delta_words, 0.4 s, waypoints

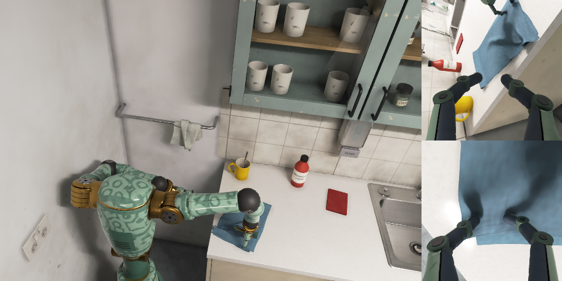R 224 1295 862, 0 100 0, 37 0 93, 22, tips 0 -17 96, 0 16 97. L -12 1160 989, 89 45 -10, -45 83 -32, 17, tips 0 14 96, 0 -14 97. Camera 1307, 3 64 77, 100 -5 0

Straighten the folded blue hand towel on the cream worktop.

R down 1 away 1 close 22t500508500i500492500 L right 0 open 1t500501500i500500500
